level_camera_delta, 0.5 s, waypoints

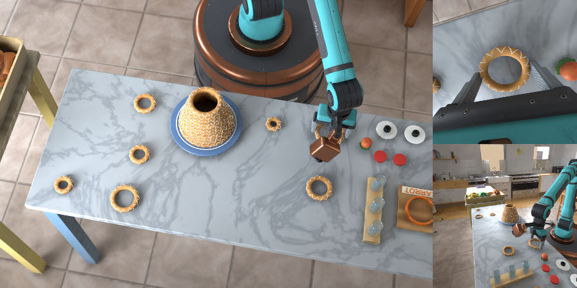R 347 1593 808, 0 100 0, 98 0 -19, 94. Camera 1620, -1 90 43, 100 1 0

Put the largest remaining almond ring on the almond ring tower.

R487347502500503500497
